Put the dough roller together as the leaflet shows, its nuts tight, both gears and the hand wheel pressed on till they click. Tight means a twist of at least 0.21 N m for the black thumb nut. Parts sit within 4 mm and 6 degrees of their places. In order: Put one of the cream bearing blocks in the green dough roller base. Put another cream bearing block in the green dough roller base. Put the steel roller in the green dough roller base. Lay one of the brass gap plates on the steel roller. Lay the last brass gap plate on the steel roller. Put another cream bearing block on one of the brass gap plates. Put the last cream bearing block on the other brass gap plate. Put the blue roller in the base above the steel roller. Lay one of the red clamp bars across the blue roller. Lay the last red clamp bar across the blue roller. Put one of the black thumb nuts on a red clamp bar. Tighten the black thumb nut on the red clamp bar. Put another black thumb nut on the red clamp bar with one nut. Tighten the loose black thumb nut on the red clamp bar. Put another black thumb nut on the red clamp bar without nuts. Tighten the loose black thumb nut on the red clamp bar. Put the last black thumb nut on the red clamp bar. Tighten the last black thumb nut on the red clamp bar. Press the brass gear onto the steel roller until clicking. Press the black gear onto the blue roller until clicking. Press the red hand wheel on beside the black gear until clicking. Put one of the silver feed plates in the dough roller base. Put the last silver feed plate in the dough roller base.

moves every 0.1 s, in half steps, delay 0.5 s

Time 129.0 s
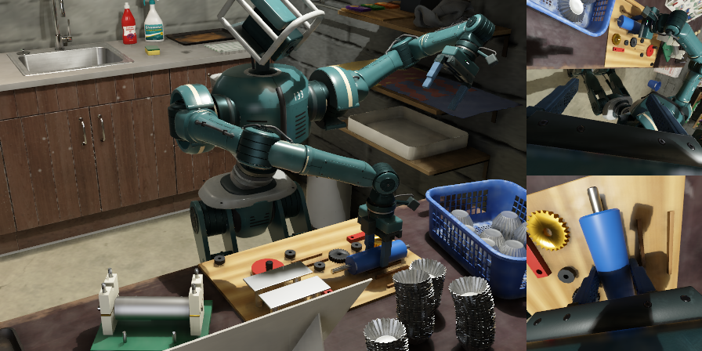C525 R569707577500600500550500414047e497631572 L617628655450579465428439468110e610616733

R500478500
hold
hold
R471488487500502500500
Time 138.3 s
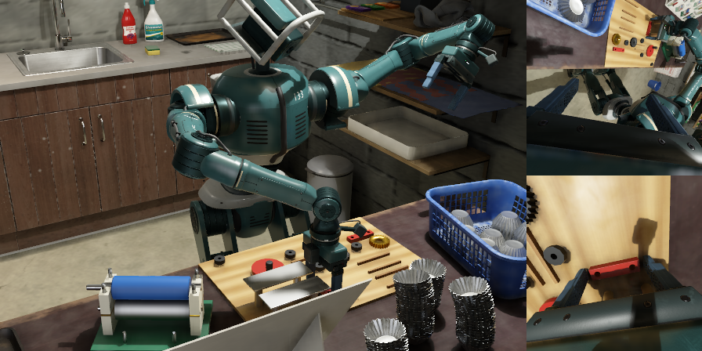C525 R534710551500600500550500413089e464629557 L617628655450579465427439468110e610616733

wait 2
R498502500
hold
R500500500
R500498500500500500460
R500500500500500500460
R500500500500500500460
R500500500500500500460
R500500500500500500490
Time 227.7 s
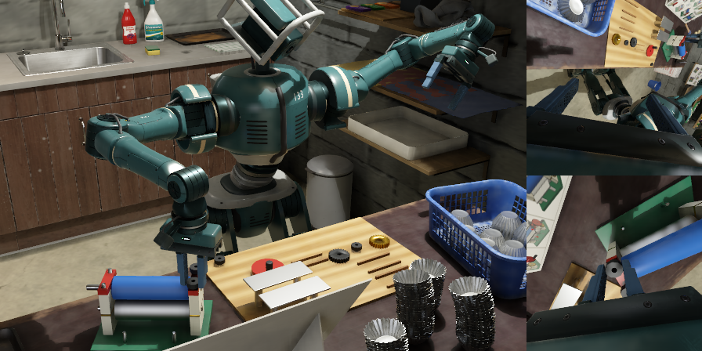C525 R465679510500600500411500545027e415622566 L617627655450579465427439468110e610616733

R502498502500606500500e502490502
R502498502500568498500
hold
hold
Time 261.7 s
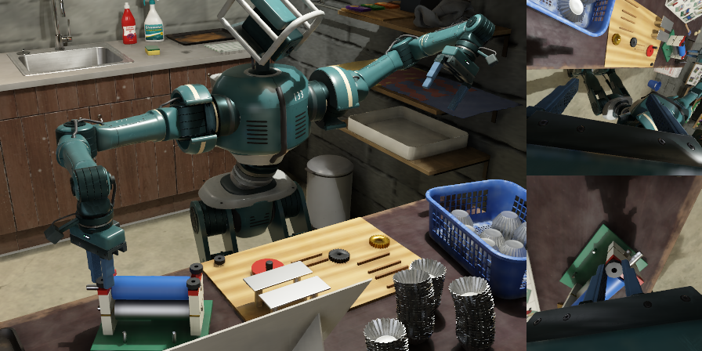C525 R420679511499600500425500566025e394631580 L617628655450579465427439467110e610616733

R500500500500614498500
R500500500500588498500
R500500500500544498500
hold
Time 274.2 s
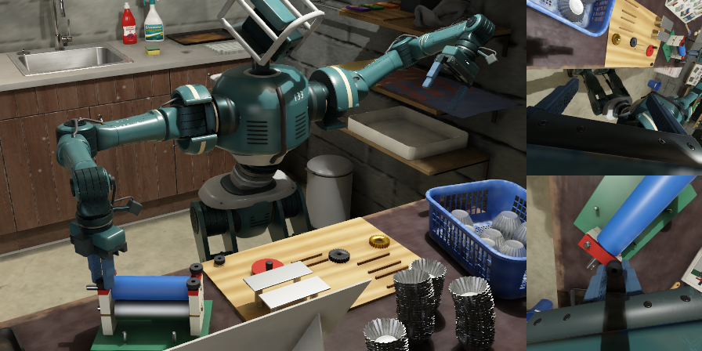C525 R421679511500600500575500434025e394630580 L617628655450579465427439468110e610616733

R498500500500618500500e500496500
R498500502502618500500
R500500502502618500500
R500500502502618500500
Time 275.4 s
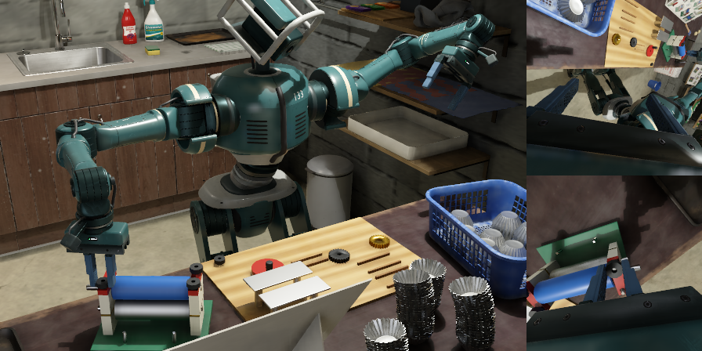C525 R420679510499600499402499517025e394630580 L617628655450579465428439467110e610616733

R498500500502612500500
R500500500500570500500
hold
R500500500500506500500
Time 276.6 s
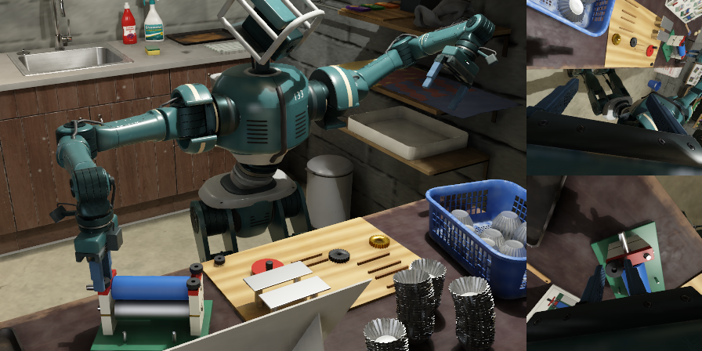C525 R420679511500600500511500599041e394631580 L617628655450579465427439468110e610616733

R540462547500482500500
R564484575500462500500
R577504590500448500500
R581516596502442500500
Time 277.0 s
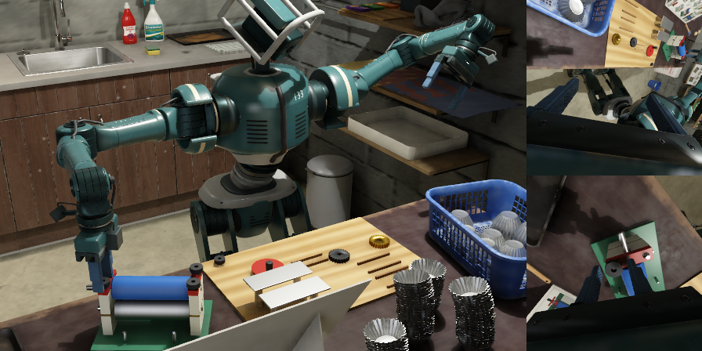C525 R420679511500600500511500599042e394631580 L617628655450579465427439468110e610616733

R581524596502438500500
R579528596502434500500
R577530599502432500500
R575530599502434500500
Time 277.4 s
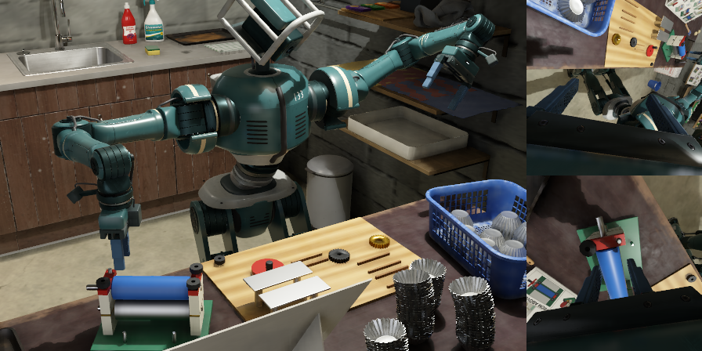C525 R431672523500600499493501600042e391630584 L617628655450579465427439468110e610616733

R573534600502436500500
R571538598500438500500e520494478
R571544600502442500500e526488468
R566548593502450498500
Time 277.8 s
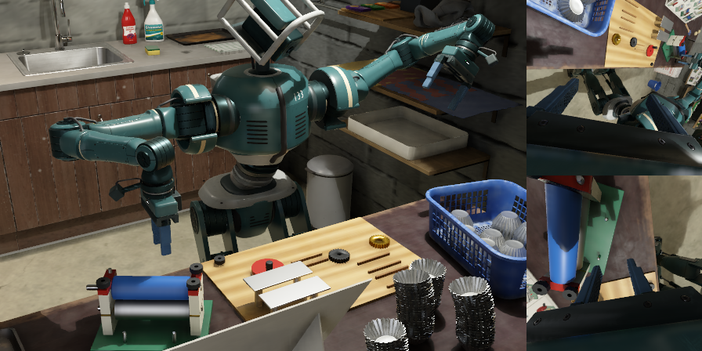C525 R447677543499600499449500586042e388632587 L617628655450579465427439468110e610616733

R554554575502464498500
R537554552502480500500
R520536529502490500500
R506514511
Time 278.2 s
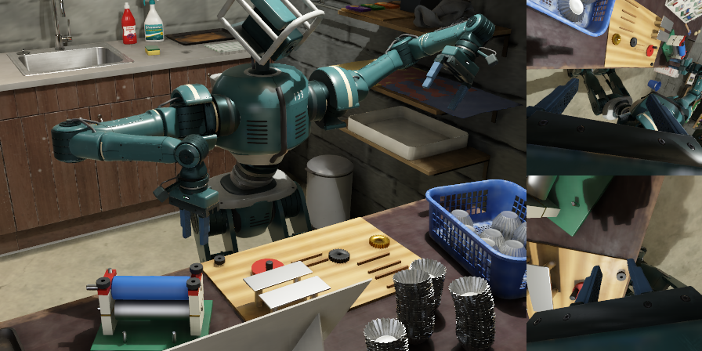C525 R463685564499600499416500554042e390632584 L617627655450579465427439468110e610616733

hold
hold
R502522500
R502544500
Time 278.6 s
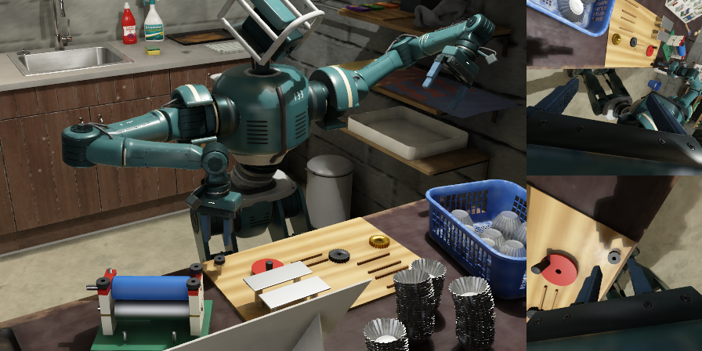C525 R473696579500600500405500532042e399632575 L617628655450579465427439467110e610616733

R500552500
R500546500
R500536500
R500524500
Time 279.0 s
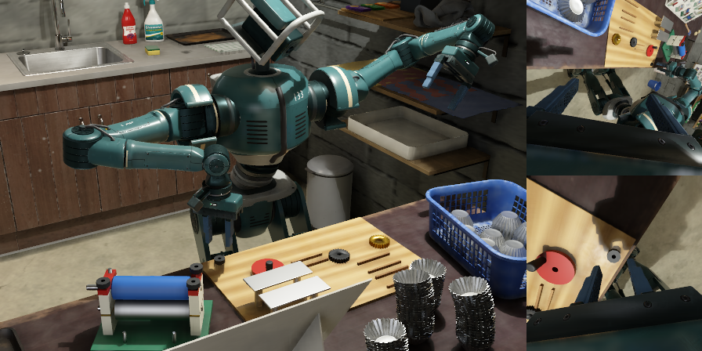C525 R473696579500600500405500532042e399632576 L617628655450579465427439468110e610616733

R500512500
hold
hold
hold
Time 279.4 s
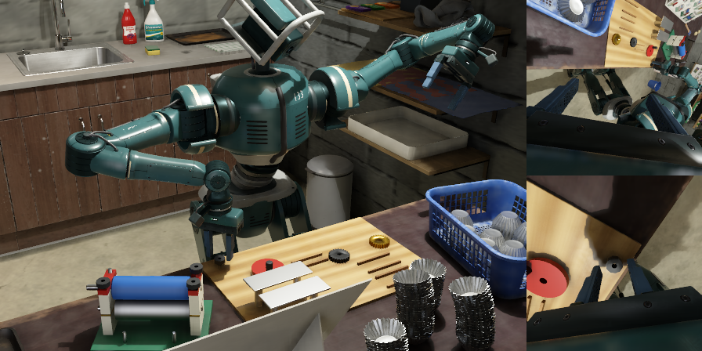C525 R473707579500600500405500532042e400636574 L617628655450579465427439468110e610616733

R500500500500500500460
R500500500500500500460
R500500500500500500461
hold
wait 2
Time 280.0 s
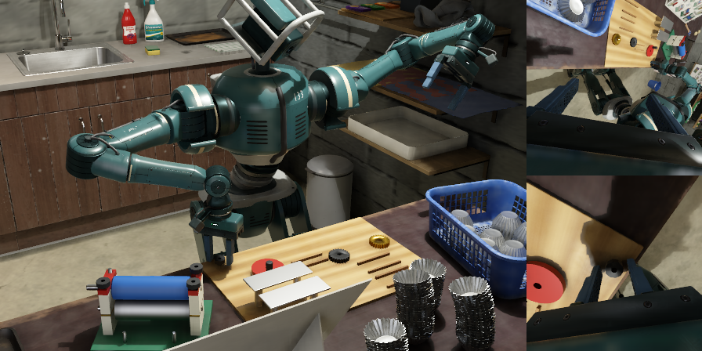C525 R473709579500600500405500532042e400636574 L617628655450579465427439468110e610616733

R500492500
R500476500
R500458500
R500444500e491474506
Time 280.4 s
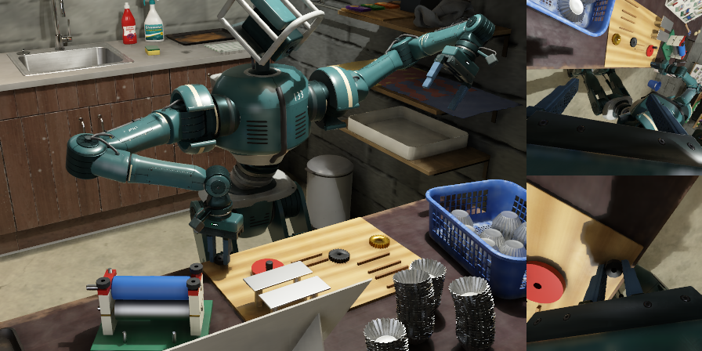C525 R473709579500600500405500532025e400636574 L617628655450579465427439468110e610616733

R500442500
R500448500
R500464500
R500482500
R500496500
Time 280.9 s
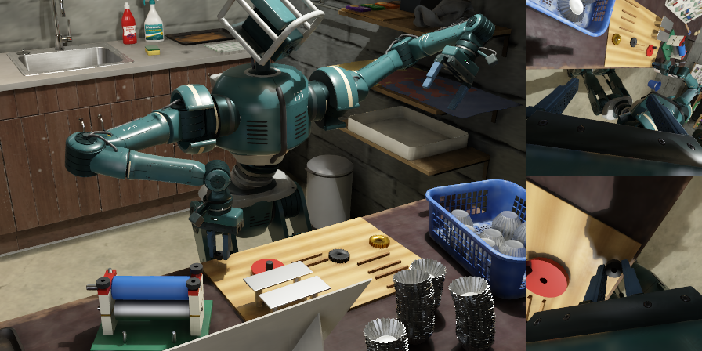C525 R473704579500600500405500532025e400635575 L617628655450579465427439468110e610616733

hold
hold
R485486478500480500500
R471472457500456500500
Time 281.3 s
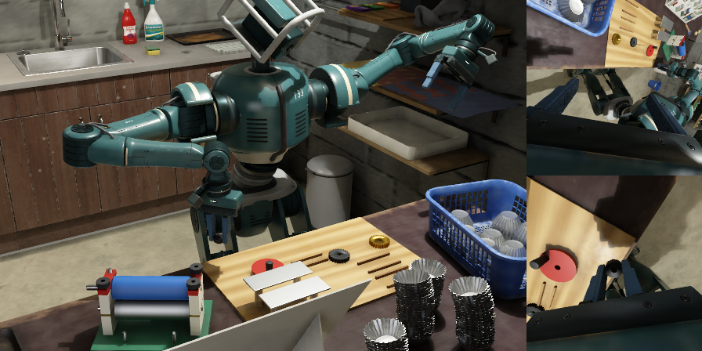C525 R473693579500600500405500532025e399631576 L617628655450579465427439468110e609615733

R462468442500436500500
R459474437500420500500
R459478439500412500500
R460482443498410500500
R461484447498410500500
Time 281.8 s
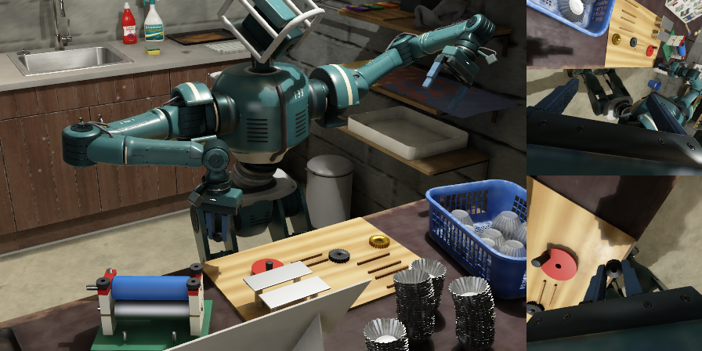C525 R472692577500600500404500527025e397631577 L617628655450579465428439468110e609615733

R463484450500410500500
R464484452500410500500
R462486455498410500500
R461486457498410500500
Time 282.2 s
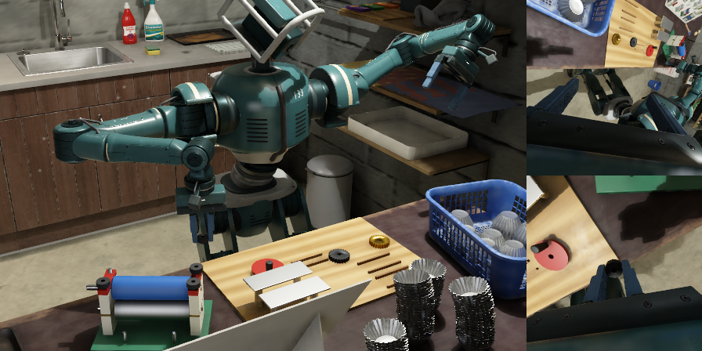C525 R464686565500600500404500472025e391631583 L617628655450579465428439468110e609615733

R463488458500410500500
R463488460500410500500
R462488463498412500500
R460486463498410500500
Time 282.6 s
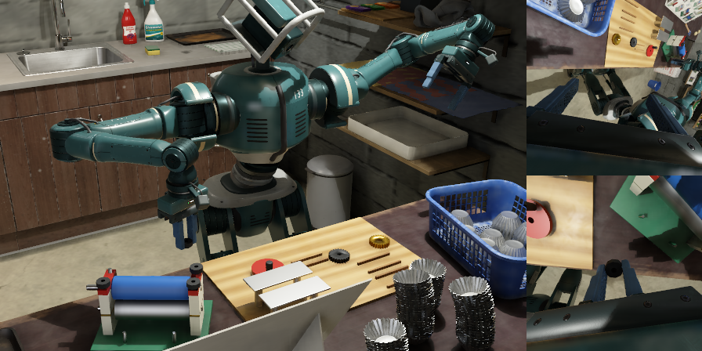C525 R455682554500600500441500419025e389632586 L617628655450579465428439468110e609615733

R460486465500410500500
R458488466500410500500
R456488466498410500500e497492505 Le500502500
R454488466498410500500
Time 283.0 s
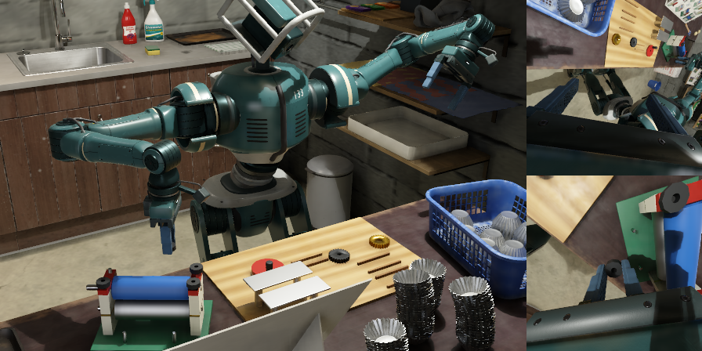C525 R447680545500600500504500400025e387633588 L617628655450579465428439468110e609615733

R452486465498410500500
R448490466500410502500
R448492466500416502500
R455502468498438500500
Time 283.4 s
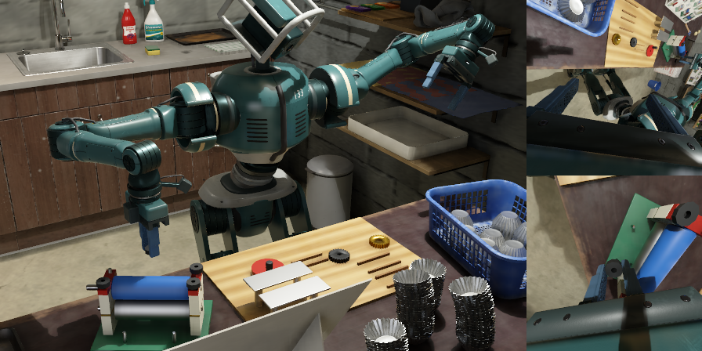C525 R438677537500600500564500424025e386633589 L617628655450579465428439468110e609615733

R467514476498462500500
R481512487500482502500
hold
R500500500
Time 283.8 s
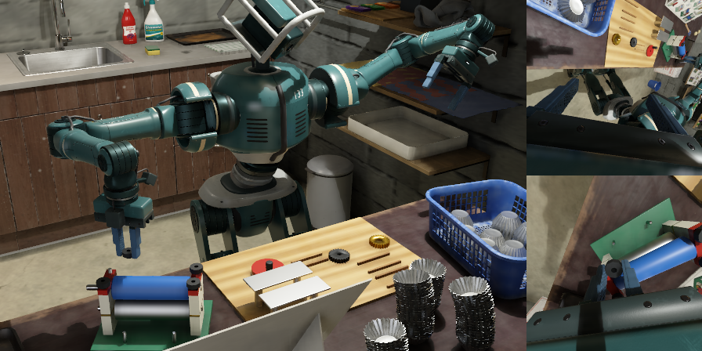C525 R428674529500600500598500480025e386632590 L617628655450579465427439468110e610615733

hold
hold
R502504498500500498500
R501508496
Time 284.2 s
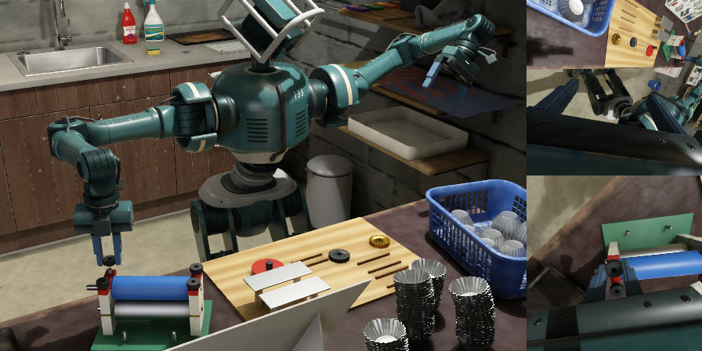C525 R420676524499600500599501512025e386632589 L617628655450579465427439468110e609615733

R499510496
R500512498
R500512500498500500500
R500512500
hold
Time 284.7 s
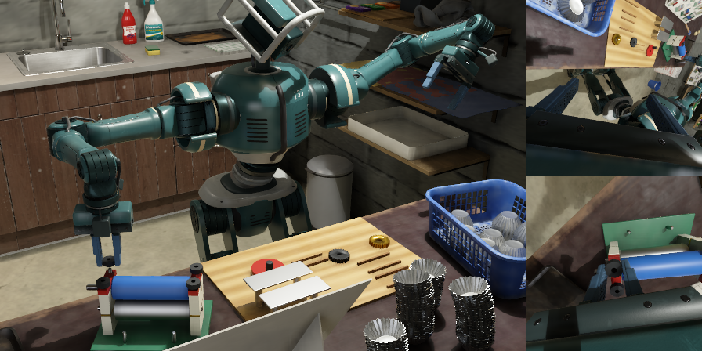C525 R421676524500600500599500512025e386632589 L617628655450579465427439468110e610615733

hold
hold
R500508498500548500500
R498508498500594500500
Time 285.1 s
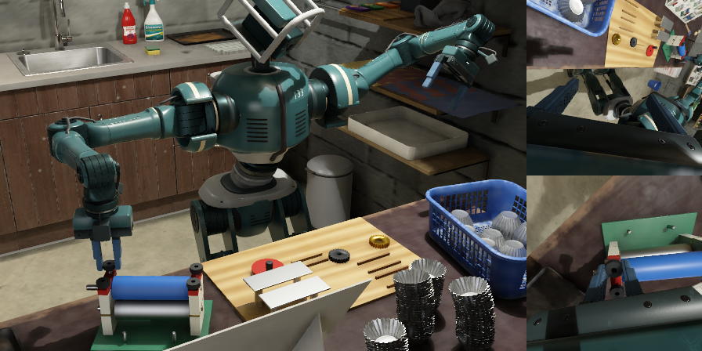C525 R421678524500600499599500512025e386633590 L617628655450579465427439468110e610615733

R498508500500614498500
R498508500500616498500
R498508500502614500500
R498508502502616500500
R498508502500616498500
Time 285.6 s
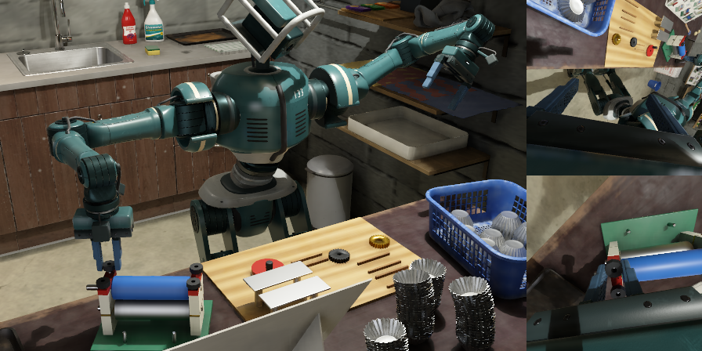C525 R420678524500600500600500500025e386633589 L617628656450579465427439468110e609615733

R498508502502616498500
R499508504502616498500
R501508504502616500500
R501508504502614500500
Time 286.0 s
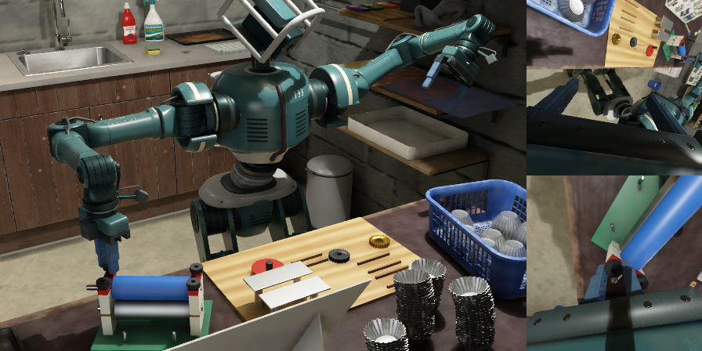C525 R420678524499600500567500426025e386633590 L617628656450579465428439468110e609615733

R501508504502616500500
R503508504502616500500e498494502 Le498500500
R503508504502616498500
R503508504502616498500
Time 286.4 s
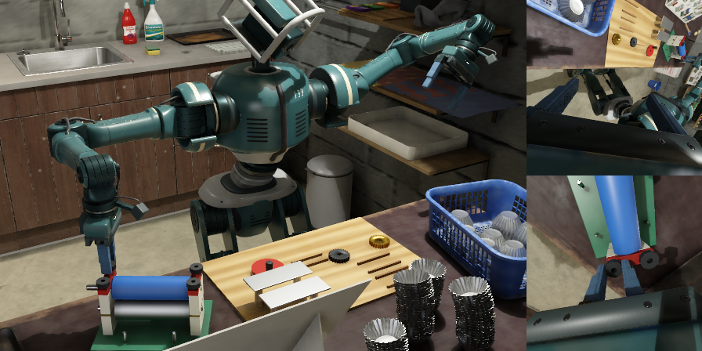C525 R420678524500600499478499402025e386633590 L617628656450579465428439468110e609615733

R505508503502614498500
R504508501502614498500
R504508501502614498500
R504508501502614498500
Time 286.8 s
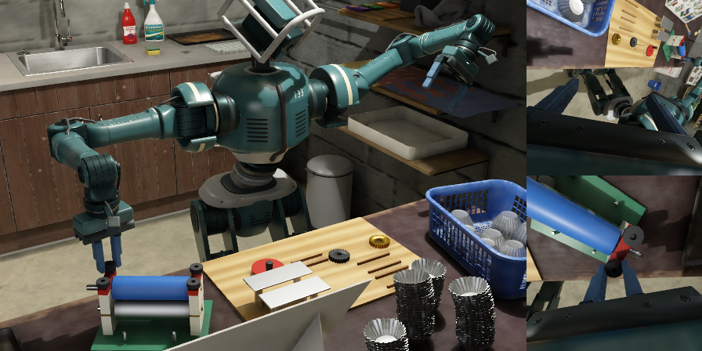C525 R420679524499600499412499452025e386633590 L617628655450579465428439468110e609615733

R504508499501616496500
R504508499501616496500
R504508499502614498500
R504508497502614498500
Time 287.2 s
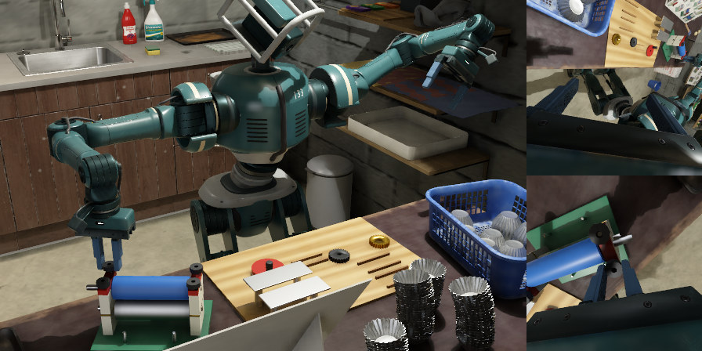C525 R421679524499600499403499524025e386633590 L617628655450579465427439468110e609615733

R504508497500614498500
R502508498500616498500
R502508498502608498500e500494500 Le500502500
R502508498500568498500
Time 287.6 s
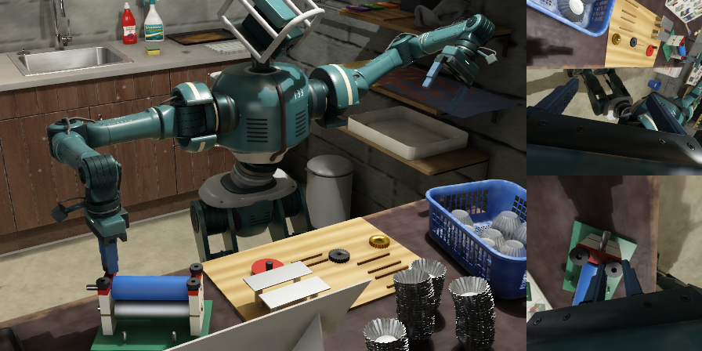C525 R421679524499600499453500588025e386633590 L617628656450579465427439468110e609615733

R502508498500526498500
hold
hold
R502508498500500498514
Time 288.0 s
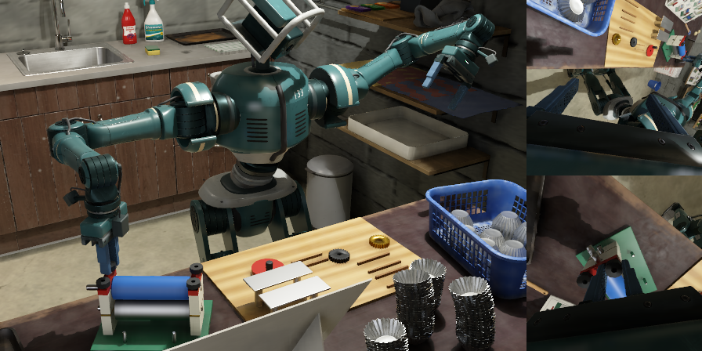C525 R421679524499600499535501594025e386633589 L617628656450579465427439468110e609615733

R502508498500500498509
hold
hold
hold
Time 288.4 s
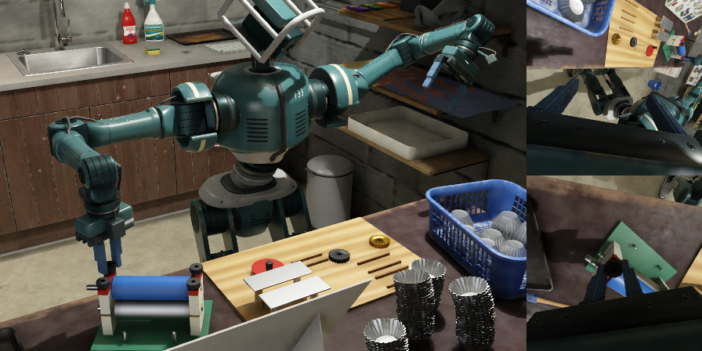C525 R421679524499600499561501579025e386632589 L617628656450579465427439468110e610615733

hold
hold
hold
R500498502500476500500
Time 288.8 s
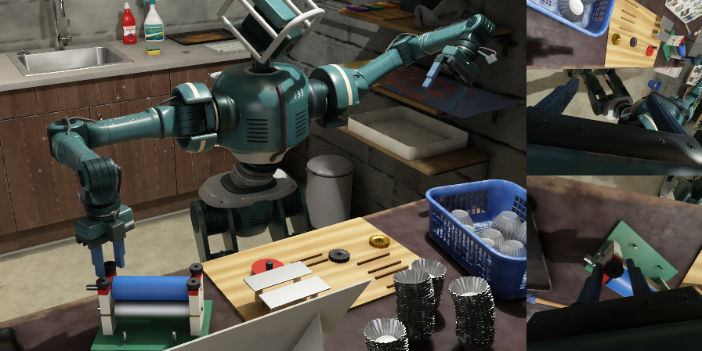C525 R421680524500600499561501579039e386633589 L617628655450579465427439467110e610615733

R500496502500430500500
R500494502500398500500
R500496502500388500500
R500498502500386502500
R498498502498386500500
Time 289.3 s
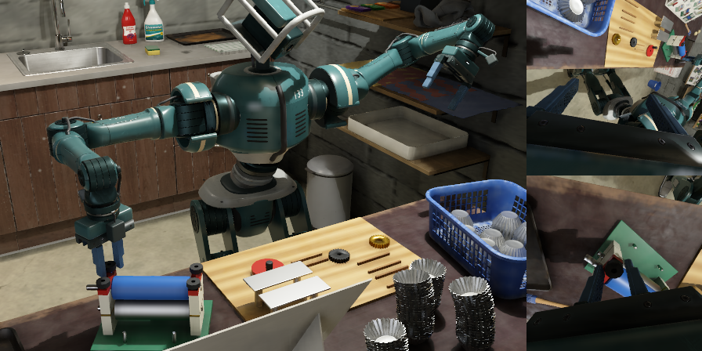C525 R421680524500600499561500579034e386633590 L617628655450579465427439468110e610615733

R498498500498386500500
R498498500498386500500
R498498500500388500500
R498500500500386500500
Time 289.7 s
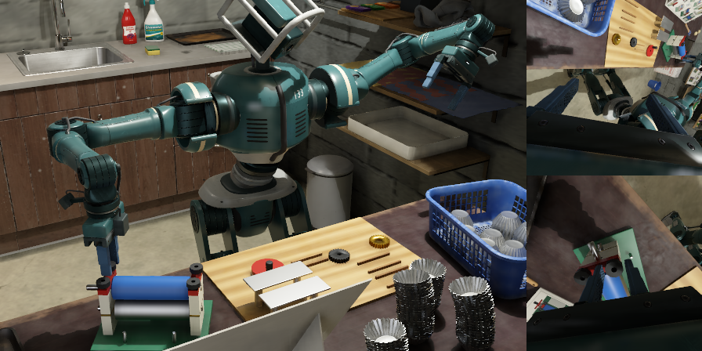C525 R421679524500600500501500600034e386633590 L617628655450579465427439468110e610615733

R500500498498386500500
R500500500498386500500
R500500500498386500500
R500500500500386500500e500492500 Le500502500
